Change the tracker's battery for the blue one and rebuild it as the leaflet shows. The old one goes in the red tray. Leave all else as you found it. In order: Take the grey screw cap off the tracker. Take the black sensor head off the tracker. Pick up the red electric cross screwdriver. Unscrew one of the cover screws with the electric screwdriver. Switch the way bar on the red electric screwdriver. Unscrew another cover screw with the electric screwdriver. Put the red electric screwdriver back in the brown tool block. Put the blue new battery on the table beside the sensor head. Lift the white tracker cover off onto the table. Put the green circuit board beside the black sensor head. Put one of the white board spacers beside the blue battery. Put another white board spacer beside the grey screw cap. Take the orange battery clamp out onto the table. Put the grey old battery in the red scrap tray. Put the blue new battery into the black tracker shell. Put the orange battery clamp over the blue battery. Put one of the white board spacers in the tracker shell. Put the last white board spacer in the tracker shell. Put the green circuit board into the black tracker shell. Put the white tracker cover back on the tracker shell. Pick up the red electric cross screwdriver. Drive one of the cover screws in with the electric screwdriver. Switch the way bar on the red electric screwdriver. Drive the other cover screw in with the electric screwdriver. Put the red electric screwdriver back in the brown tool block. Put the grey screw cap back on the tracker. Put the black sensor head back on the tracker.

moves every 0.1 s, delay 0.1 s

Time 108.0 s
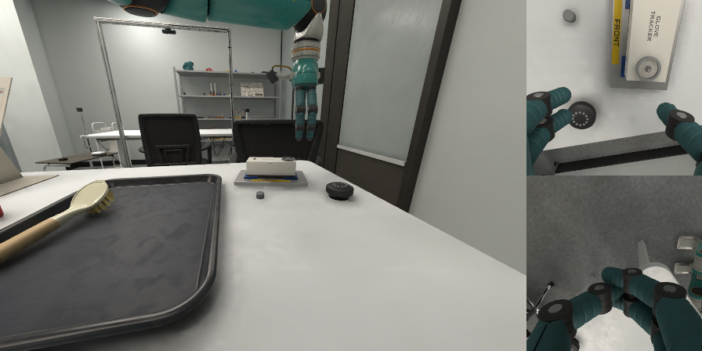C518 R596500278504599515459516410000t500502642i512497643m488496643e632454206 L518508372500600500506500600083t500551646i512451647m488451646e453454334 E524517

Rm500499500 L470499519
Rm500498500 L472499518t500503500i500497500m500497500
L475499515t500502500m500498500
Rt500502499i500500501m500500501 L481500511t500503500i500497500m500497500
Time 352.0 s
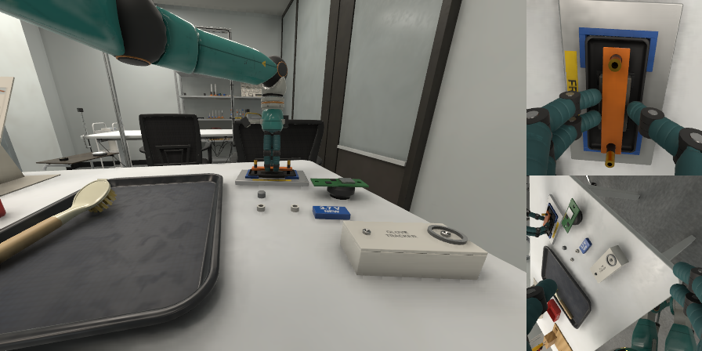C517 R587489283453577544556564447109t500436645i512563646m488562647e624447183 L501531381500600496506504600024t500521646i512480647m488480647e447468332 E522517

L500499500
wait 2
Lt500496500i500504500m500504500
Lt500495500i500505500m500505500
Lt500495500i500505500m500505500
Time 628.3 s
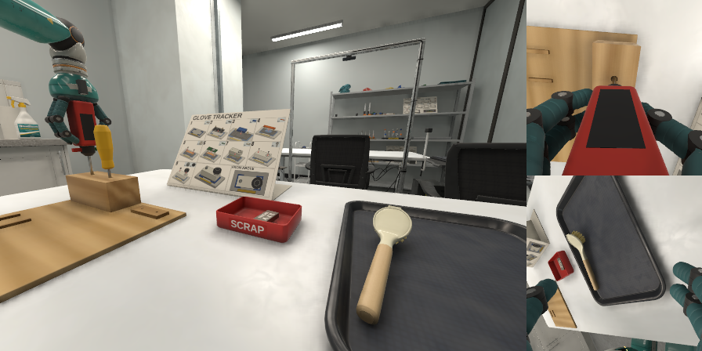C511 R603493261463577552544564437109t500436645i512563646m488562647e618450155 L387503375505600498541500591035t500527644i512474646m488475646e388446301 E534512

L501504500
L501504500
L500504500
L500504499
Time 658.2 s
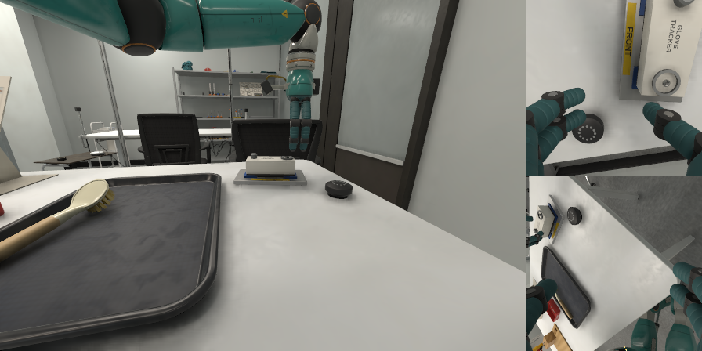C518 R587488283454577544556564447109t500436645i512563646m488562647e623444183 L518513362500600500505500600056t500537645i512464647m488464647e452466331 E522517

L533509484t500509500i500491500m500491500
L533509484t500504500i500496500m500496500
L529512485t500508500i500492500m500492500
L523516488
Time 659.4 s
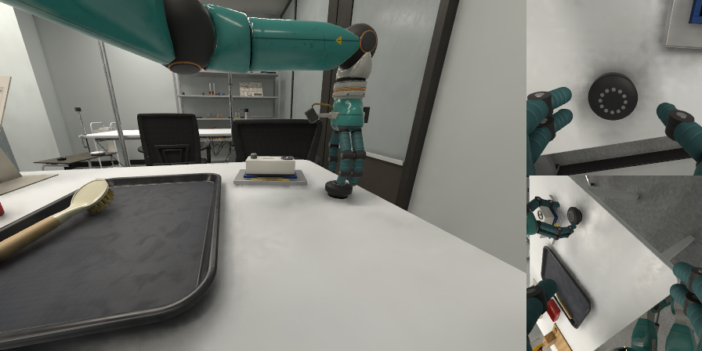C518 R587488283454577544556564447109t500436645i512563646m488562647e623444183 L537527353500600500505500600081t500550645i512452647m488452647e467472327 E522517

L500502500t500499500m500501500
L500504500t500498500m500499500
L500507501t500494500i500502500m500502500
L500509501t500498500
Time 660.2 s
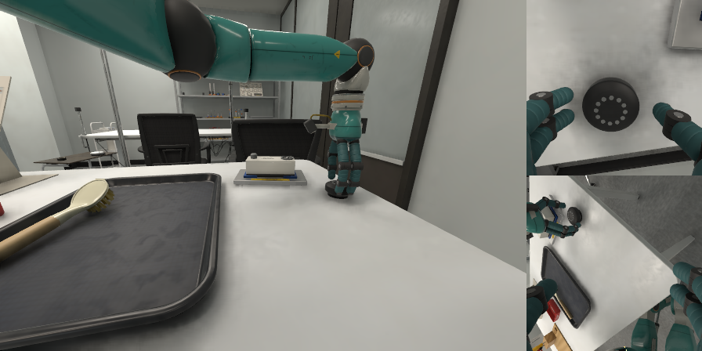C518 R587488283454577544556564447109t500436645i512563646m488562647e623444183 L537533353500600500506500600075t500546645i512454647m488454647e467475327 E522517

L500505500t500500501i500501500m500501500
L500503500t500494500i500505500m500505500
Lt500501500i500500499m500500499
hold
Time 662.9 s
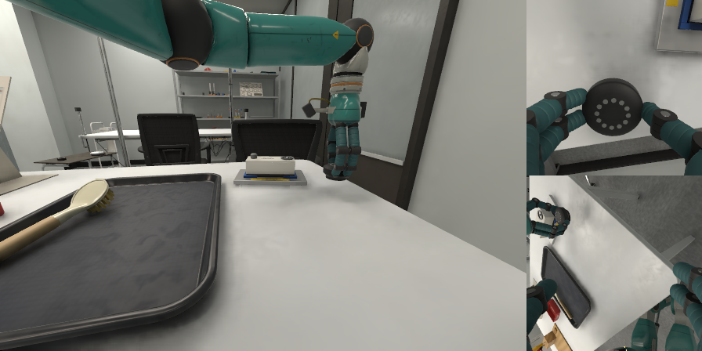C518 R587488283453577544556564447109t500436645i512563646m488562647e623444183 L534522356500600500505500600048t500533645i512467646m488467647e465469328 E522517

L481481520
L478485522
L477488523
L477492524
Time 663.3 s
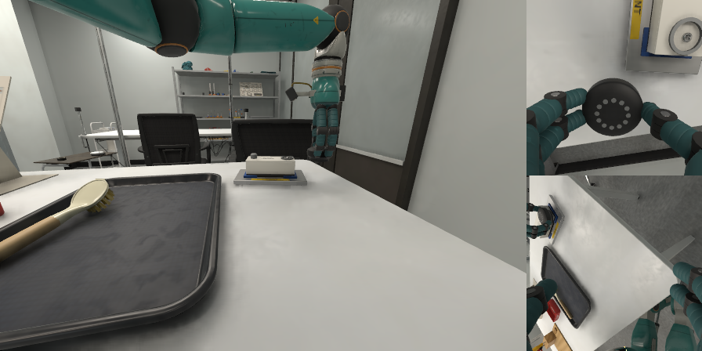C518 R587488283453577544556564447109t500436645i512563646m488562647e623444183 L525515365500600500505500600048t500533645i512467646m488467647e460465329 E522517

L478495525
L478498525
L479499524
L481500521
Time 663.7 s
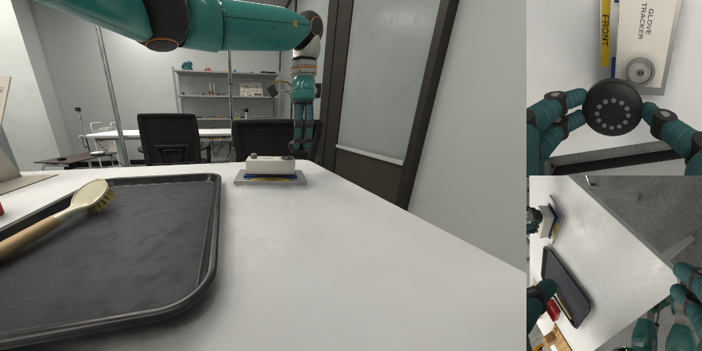C518 R587488283454577544556564447109t500436645i512563646m488562647e623444183 L516514375500600500506500600048t500533645i512468646m488467647e457464330 E522517

L485499516
L490500511
L494500506
hold
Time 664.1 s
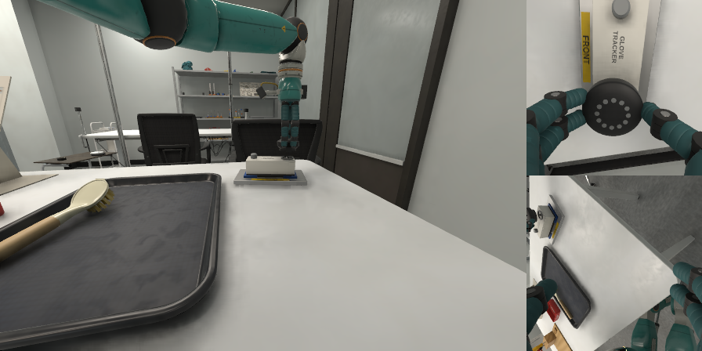C518 R587488283454577544556564447109t500436645i512563646m488562647e623444183 L511513381500600500506500600048t500533645i512468646m488467647e456463330 E522517

L499501501
hold
hold
L501501500
L501503500
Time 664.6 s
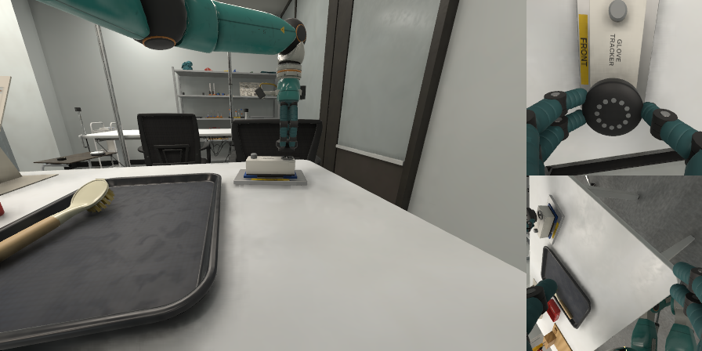C518 R587488283454577544556564447109t500436645i512563646m488562647e623444183 L511514381500600500505500600048t500533645i512468646m488467647e457463330 E522517

L502505500
L502505500
L502505500499500500500
L502504501
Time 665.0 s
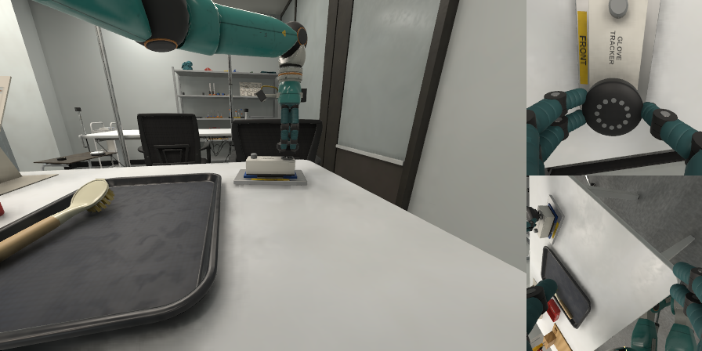C518 R587488283454577544556564447109t500436645i512563646m488562647e623444183 L511516381500600500505500600048t500533645i512468646m488467647e458464330 E522517

L501504500
L501504500
L500503500
hold
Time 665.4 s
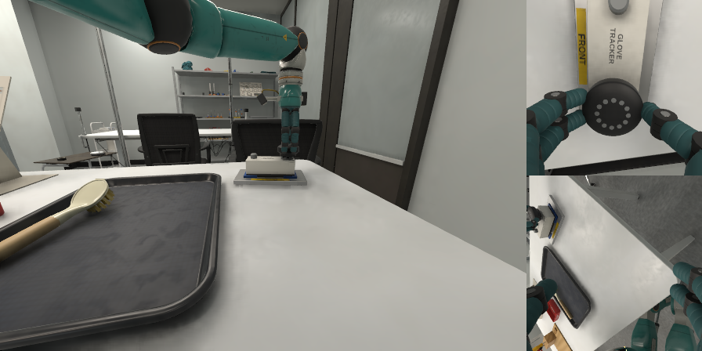C518 R587488283454577544556564447109t500436645i512563646m488562647e623444183 L512518381500600499505501600048t500533645i512468646m488467647e458465330 E522517

L500500500
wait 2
L499500500
hold
L498501500
hold
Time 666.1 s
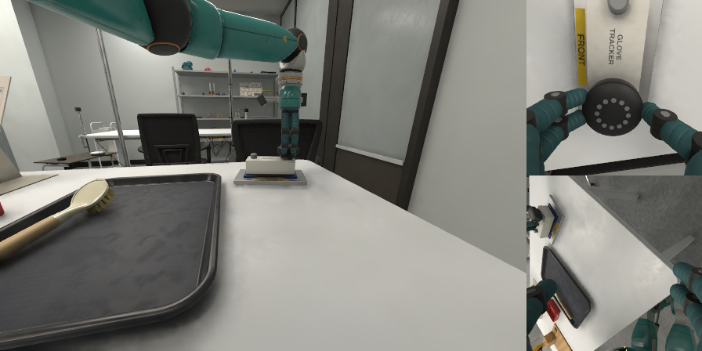C518 R587488283454577544556564447109t500436645i512563646m488562647e623444183 L512518381500600499505501600048t500533645i512468646m488467647e458465330 E522517

hold
hold
L500501500
hold
L500501500
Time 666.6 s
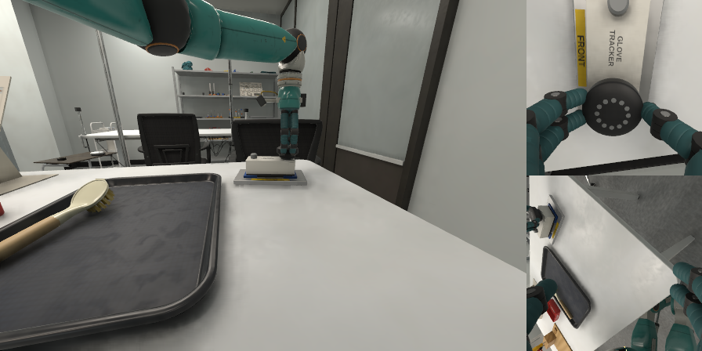C518 R587488283454577544556564447109t500436645i512563646m488562647e623444183 L511518381500600499505501600048t500533645i512468646m488467647e458465330 E522517

L500501500
L500502499
L501502500
hold
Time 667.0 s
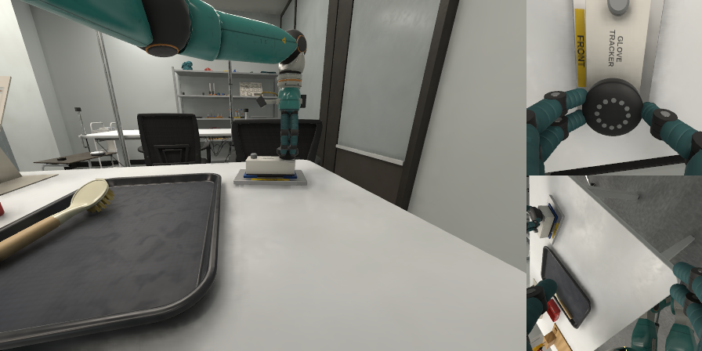C518 R587488283454577544556564447109t500436645i512563646m488562647e623444183 L511519381500600499505501600048t500533645i512468646m488467647e458466330 E522517

L500501500
L500502499
L500503499
hold
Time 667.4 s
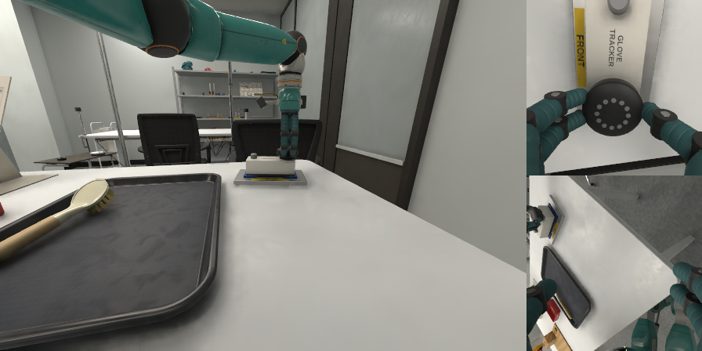C518 R587488283454577544556564447109t500436645i512563646m488562647e623444183 L512519381500600499505501600048t500533645i512468646m488467646e457466330 E522517

L500504500
L500504500
L500505499
hold
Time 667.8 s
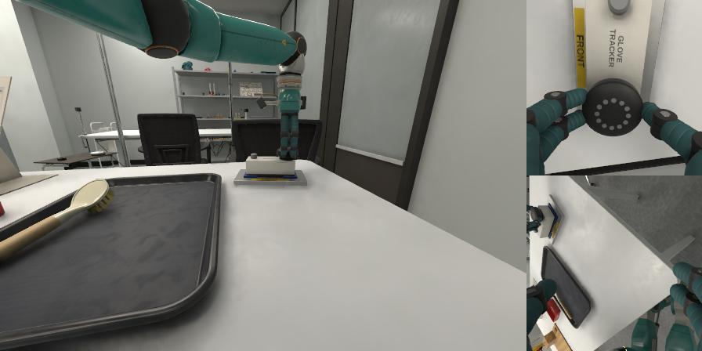C517 R587488283454577544556564447109t500436645i512563646m488562647e623444183 L511519381500600500505500600048t500533645i512468646m488467646e457466330 E522517

L500506500
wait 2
L500504499
L500502499t500488498i500509499m500510499
L500501499t500496500i500503500m500503500
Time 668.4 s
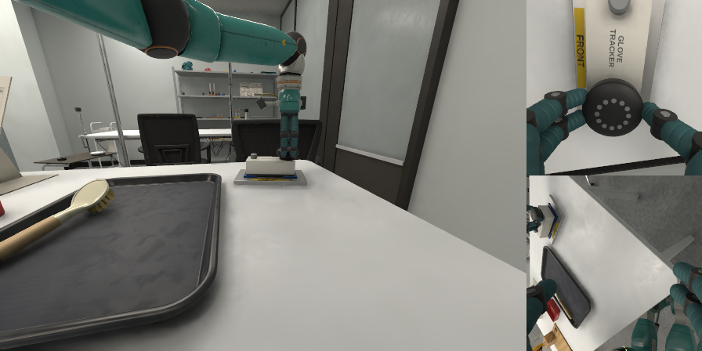C517 R587488283454577544556564447109t500436645i512563646m488562647e623444183 L511519381500600500505500600048t500533645i512468646m488467646e457466330 E522517

Lt500501500i500499500m500499500
L500502500t500502500i500498500m500498500
L500502500t500503500i500496500m500497500
Lt500503500i500495500m500496500
Lt500511500i500489500m500489500
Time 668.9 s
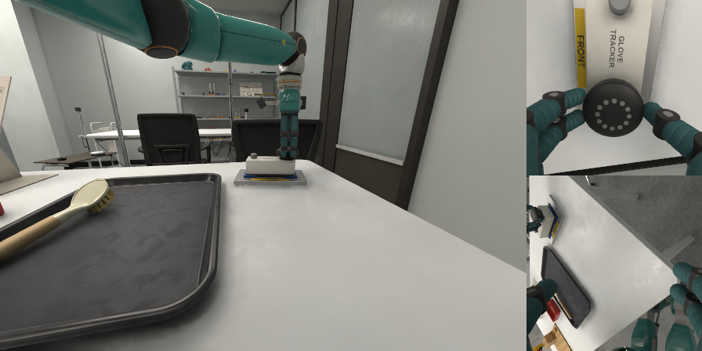C518 R587488283454577544556564447109t500436645i512563646m488562647e623444183 L511520381500600499505501600055t500536645i512465647m488465647e457466330 E522517

Li500491500m500491500
Lt500507500
hold
hold
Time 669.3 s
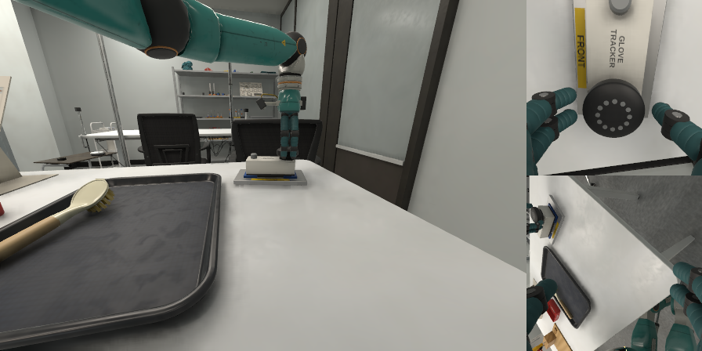C518 R587488283454577544556564447109t500436645i512563646m488562647e623444183 L511520381500600499505501600073t500546646i512455647m488455647e457466330 E522517

hold
L500496500
L500491500
L500485500
L499482499
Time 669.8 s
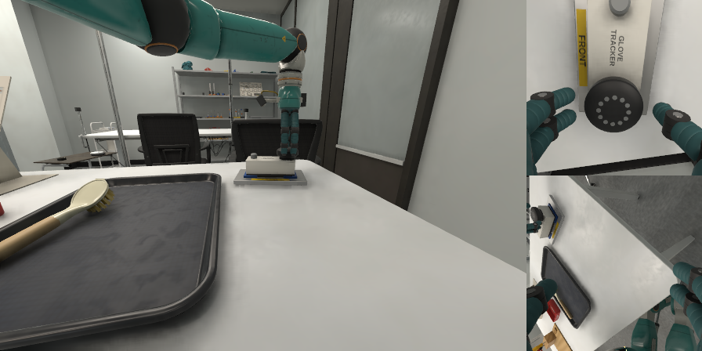C518 R587488283454577544556564447109t500436645i512563646m488562647e623444183 L511516381500600499505501600074t500546646i512455647m488455647e457464330 E522517

L493483497
L485487494
L478493491500499499500t500495500i500504500m500504500
L474497489t500497500i500503500m500503500
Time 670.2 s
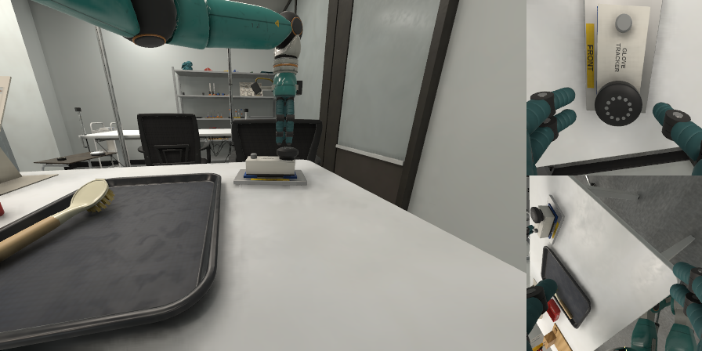C518 R587488283453577544556564447109t500436645i512563646m488562647e623444183 L506511378500600500505500600072t500545646i512456647m488456647e448462331 E522517

L472500489500500500500i500502500m500502500
L473502489t500493500i500506500m500506500
L475506489t500495500i500505500m500505500
L478510491t500495500i500505500m500505500
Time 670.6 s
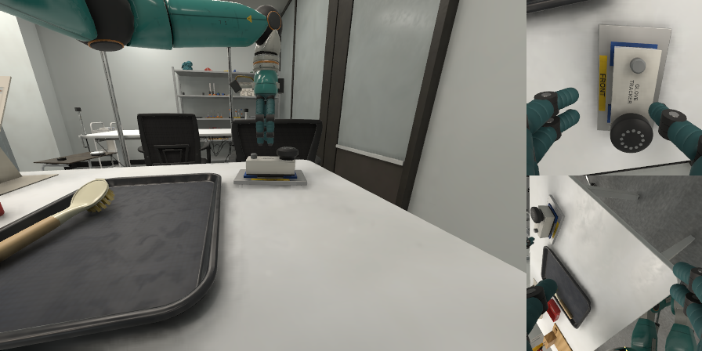C518 R587488283453577544556564447109t500436645i512563646m488562647e623444183 L494511374500600500505500600061t500539646i512461647m488461647e433464331 E522517

L484512494t500499500i500501500m500501500
L491511497t500495499i500504499m500504499
L496508499t500498500i500503500m500503500
L498506500t500495500i500504500m500504500
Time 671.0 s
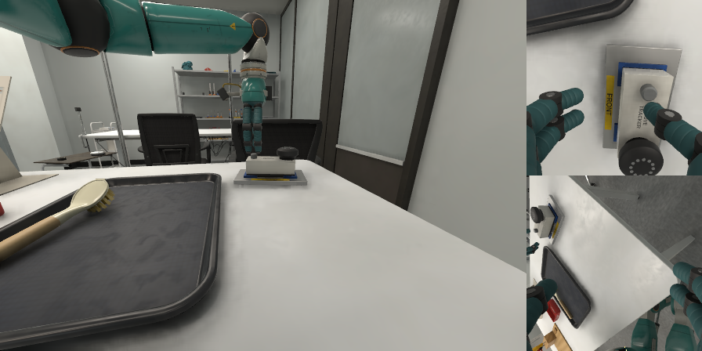C518 R587488283453577544556564447109t500436645i512563646m488562647e623444183 L489516372500600500505500600053t500535645i512465646m488465646e427466331 E522517

L499503500t500500501i500501500m500501500
Lt500501500
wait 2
L500500501
L499501502
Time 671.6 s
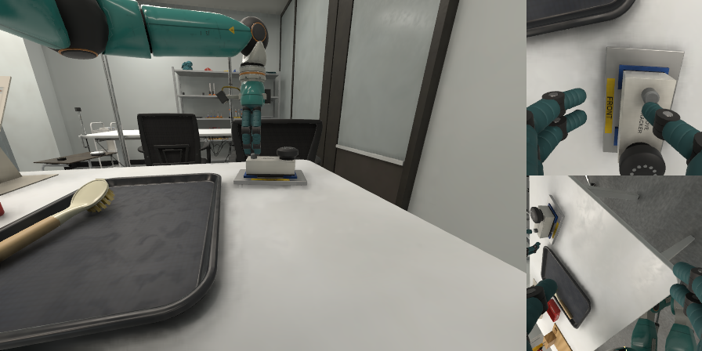C518 R587488283454577544556564447109t500436645i512563646m488562647e623444183 L489517372500600500505500600053t500536645i512466646m488466646e427466331 E522517

L499502503
L499504502
L500504501
L500503501
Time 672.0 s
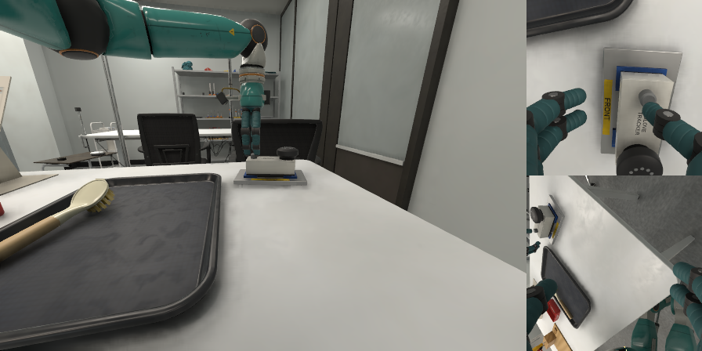C518 R587488283454577544556564447109t500436645i512563646m488562647e623444183 L489518373500600500505500600053t500536645i512466646m488466646e427467331 E522517

L499503500
L499503500
L500503500
hold
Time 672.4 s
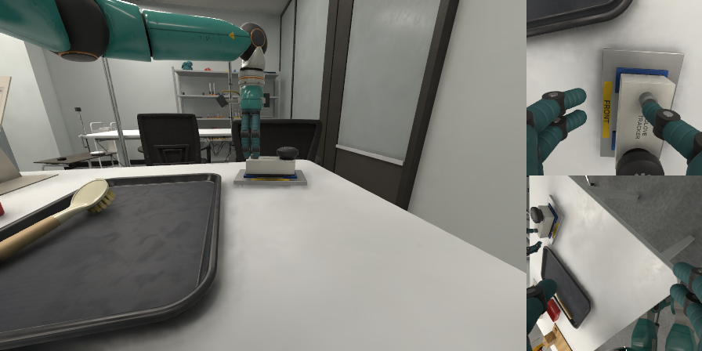C518 R587488283454577544556564447109t500436645i512563646m488562647e623444183 L488519373500600500505500600053t500536645i512466646m488466646e427467331 E522517

L500503499
L500504499
L500505500
L500505500
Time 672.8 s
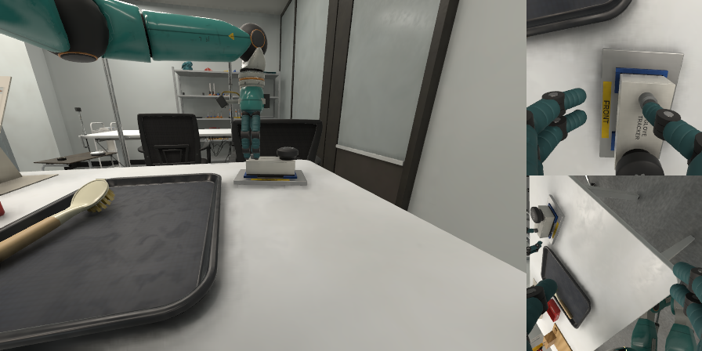C517 R587488283454577544556564447109t500436645i512563646m488562647e623444183 L489519373500600501505499600053t500536645i512466646m488466646e427467331 E522517

L500506500
L500500500500500500500t500500501
L500500500499500500500
hold
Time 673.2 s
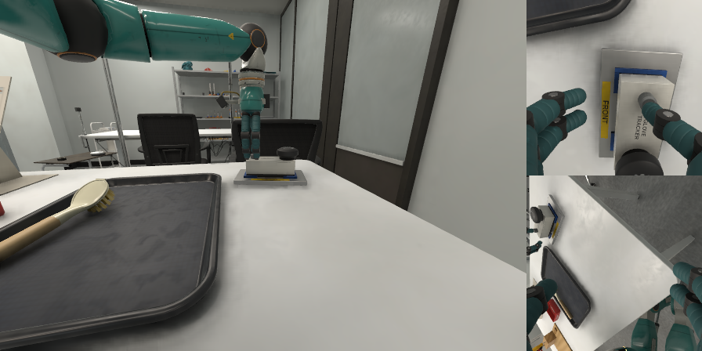C517 R587488283453577544556564447109t500436645i512563646m488562647e623444183 L489519373500600501505499600052t500535646i512466646m488466646e427467331 E522517

hold
Lt500501500
hold
L500501499
L500497499
L500491500499500500500
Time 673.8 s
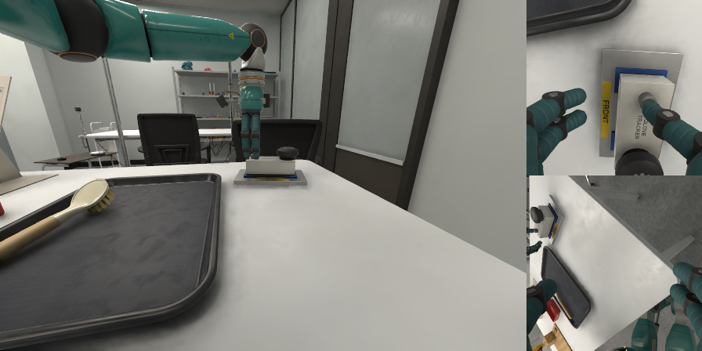C518 R587488283454577544556564447109t500436645i512563646m488562647e623444183 L489519373500600500505500600053t500536646i512466646m488466646e427467331 E522517

L499481500
L499475498499501501500
L496471494
L492471490t500503500i500496500m500496500
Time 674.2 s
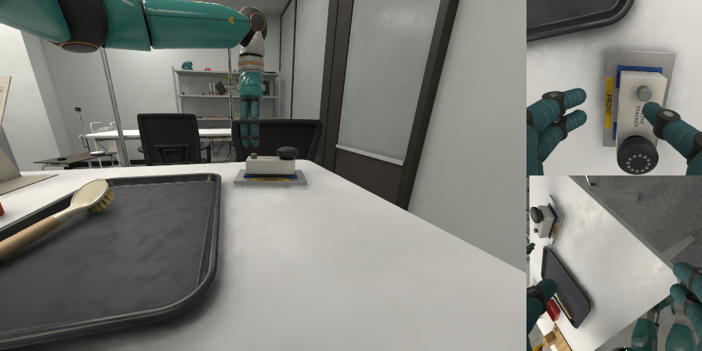C518 R587488283453577544556564447109t500436645i512563646m488562647e623444183 L488509372500600499506501600053t500536646i512466646m488466646e427463331 E522517

L486473485t500505500i500494500m500494500
L483477480t500503500i500497500m500497500
L481479478t500509500i500491500m500491500
L479480477t500503500i500497500m500497500e474486491
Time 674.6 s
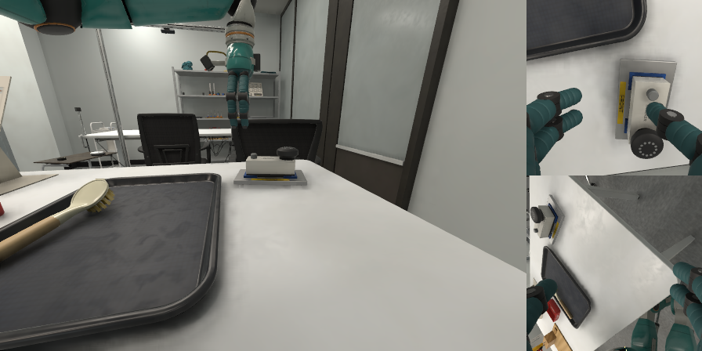C518 R587488283453577544556564447109t500436645i512563646m488562647e623444183 L481498364500600500506500600063t500541646i512461646m488461646e418458328 E522517

L479481476t500510500i500490500m500490500
L479479476t500503500i500497500m500497500
L479479477t500510500i500489500m500489500
L479479477t500503500i500497500m500497500
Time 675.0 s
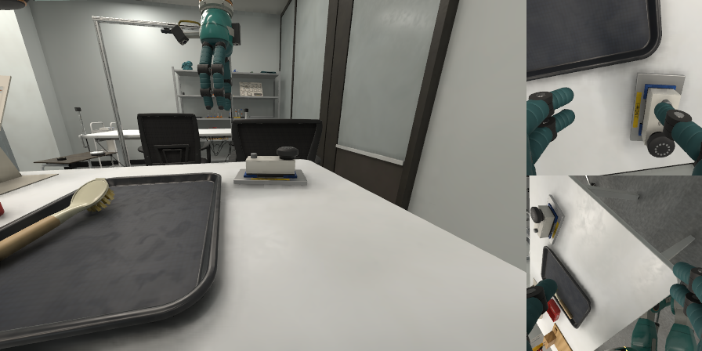C518 R587488283453577544556564447109t500436645i512563646m488562647e623444183 L471489353500600500506500600079t500549646i512453646m488453647e407452323 E522517

L480479477t500510500i500490500m500490500
L482479478t500505500i500498500m500498500
L484483482t500509500i500490500m500491500
L487487486t500505500i500499500m500499500
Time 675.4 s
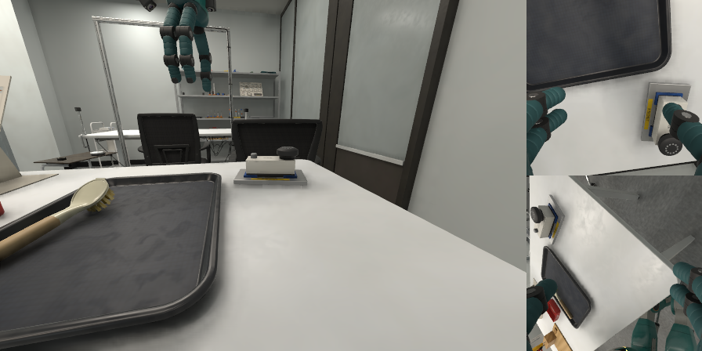C518 R587488283453577544556564447109t500436645i512563646m488562647e623444183 L463480344500600500506500600095t500557646i512445647m488445647e398448318 E522517

L491491490t500508500i500491500m500491500
L495494494t500514499i500486500m500486500
L498497497t500513500i500485500m500484500
Li500490500
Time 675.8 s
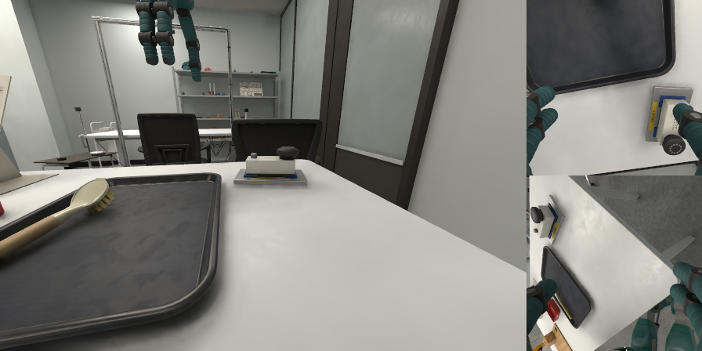C518 R587488283453577544556564447109t500436645i512563646m488562647e623444183 L461478341500600499506501600124t500572646i512430647m488430647e396447316 E522517

Lt500504500i500496500m500496500
Lt500501500m500499500
hold
hold
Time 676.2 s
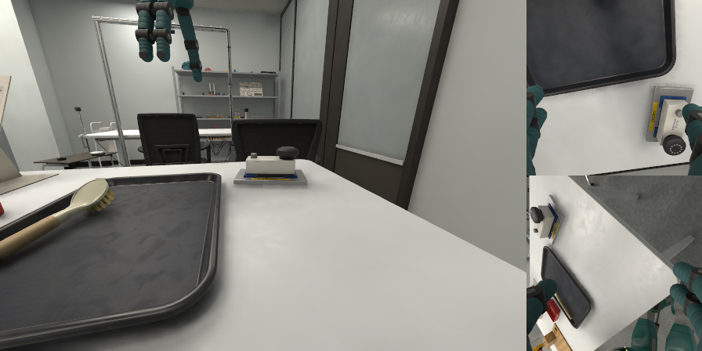C518 R587488283454577544556564447109t500436645i512563646m488562647e623444183 L461478341500600499506501600126t500575646i512426647m488426647e396447316 E522517

hold
hold
hold
hold
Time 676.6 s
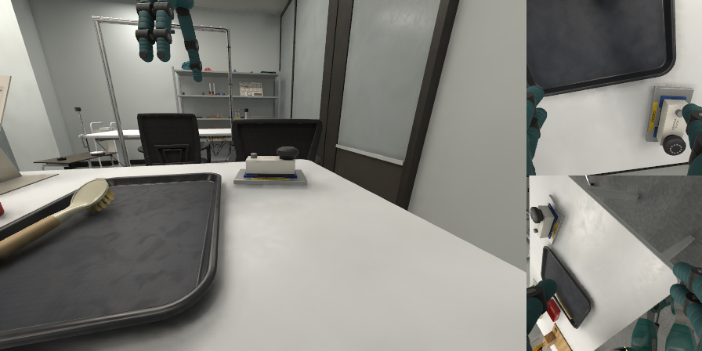C518 R587488283454577544556564447109t500436645i512563646m488562647e623444183 L461478341500600499506501600126t500575646i512426647m488426647e396447316 E522517

hold
hold
hold
hold
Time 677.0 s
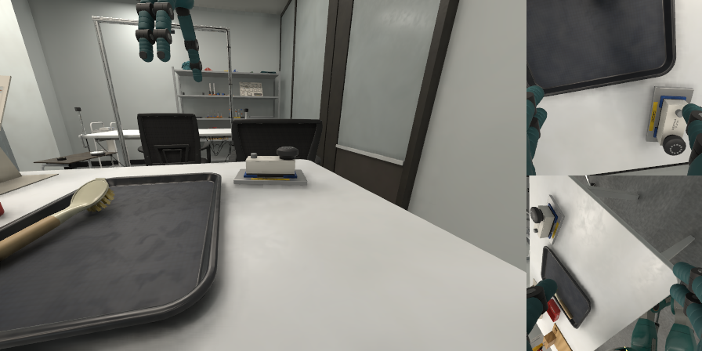C518 R587488283454577544556564447109t500436645i512563646m488562647e623444183 L461478341500600499506501600126t500575646i512426647m488426647e396447316 E522517

done
